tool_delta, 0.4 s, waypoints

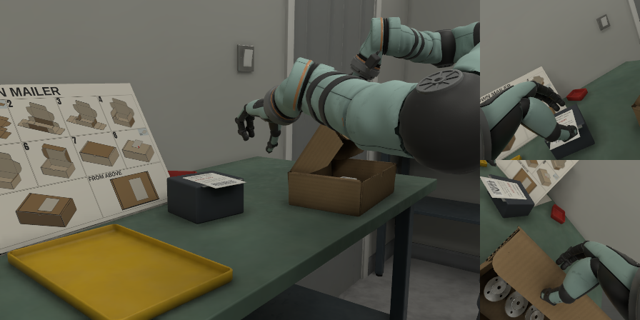R 227 98 1013, 7 100 -5, -82 8 57, 47, tips 13 9 104, 18 69 105, 4 69 105. L 36 114 844, -4 83 55, 69 43 -58, 38, tips 13 -14 104, 18 -65 105, 3 -65 105. Base. Camera 276, 0 18 98, 100 0 0

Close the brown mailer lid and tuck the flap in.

R501474541471500500486t500503500i500500500m500500500 L464503493515465520502t500501500i500499500m500500500 B500500500
